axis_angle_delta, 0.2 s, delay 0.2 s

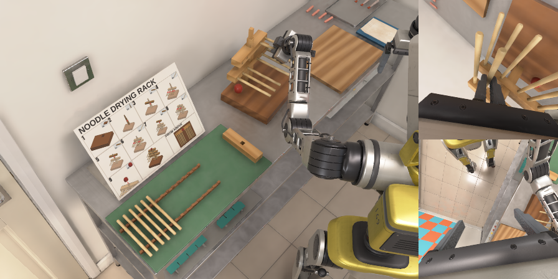R 340 29 445, 0 0 -100, 0 100 0, 110. L 642 377 208, 61 37 -70, -79 35 -51, 9. Base. Camera -570 426 1253, 58 10 -81, 17 -99 0

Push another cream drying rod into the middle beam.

right position: 0.0 0.0 0.0
left position: -0.1 -0.2 -0.1; rotation: 0.70 0.12 0.71 0.7; gripper: 0.0
base: 0.0 0.0 0.0
